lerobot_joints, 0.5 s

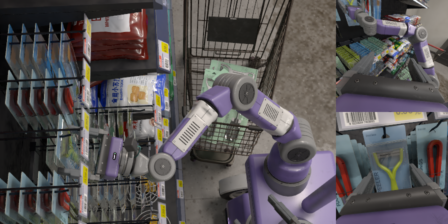R joints 3 37 50 80 30 -60 98, 667 -66 1389, 94 -16 29, -17 -99 1, 92. L joints -24 -45 -4 127 34 50 122, 233 88 1316, 51 -82 -26, -85 -52 -3, 94. Torso joints 183. Camera 448 274 2379, -2 -39 -92, -100 5 0
{"right_j1.pos": 2.7, "right_j2.pos": 37.3, "right_j3.pos": 49.6, "right_j4.pos": 79.8, "right_j5.pos": 29.6, "right_j6.pos": -60.2, "right_j7.pos": 98.3, "right_grip.pos": 98, "left_j1.pos": -24.3, "left_j2.pos": -44.9, "left_j3.pos": -4.4, "left_j4.pos": 127.5, "left_j5.pos": 33.7, "left_j6.pos": 49.6, "left_j7.pos": 121.8, "left_grip.pos": 100, "t1.pos": 182.5}

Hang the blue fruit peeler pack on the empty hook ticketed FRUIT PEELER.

{"right_j1.pos": 2.1, "right_j2.pos": 39.0, "right_j3.pos": 49.0, "right_j4.pos": 77.1, "right_j5.pos": 28.6, "right_j6.pos": -58.8, "right_j7.pos": 97.9, "right_grip.pos": 91, "left_j1.pos": -24.3, "left_j2.pos": -44.9, "left_j3.pos": -4.5, "left_j4.pos": 127.5, "left_j5.pos": 33.7, "left_j6.pos": 49.6, "left_j7.pos": 121.8, "left_grip.pos": 100, "t1.pos": 182.5}
